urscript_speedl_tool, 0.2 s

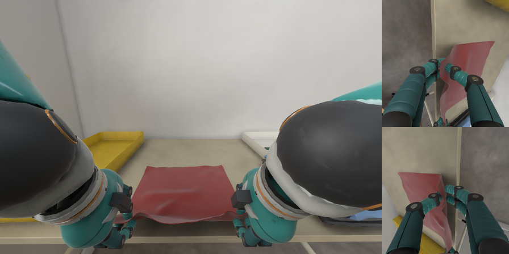R 103 240 216, -1 85 53, 1 53 -85, 0, tips 0 -9 147, 12 7 147, -12 8 148. L -127 239 211, 0 85 53, 0 -53 85, 0, tips 0 7 147, 12 -5 148, -12 -6 148. Base. Head 0 14. Camera 286, 0 25 97, 100 0 0

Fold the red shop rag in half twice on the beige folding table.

speedl(in_tool([0.001, -0.043, -0.031, -0.31, 0.00, 0.00]), a=5) # right
rq_move(254) # right
set_thumb([0.000, 0.000, 0.000]) # right
set_index([0.000, 0.000, 0.000]) # right
set_middle([0.000, 0.000, 0.000]) # right
speedl(in_tool([-0.002, 0.034, -0.028, 0.31, 0.00, 0.00]), a=5) # left
rq_move(255) # left
set_thumb([0.000, 0.000, 0.000]) # left
set_index([0.000, 0.000, 0.000]) # left
set_middle([0.000, 0.000, 0.000]) # left
set_base([0.000, 0.000, 0.00])
set_head([0.00, 0.00])
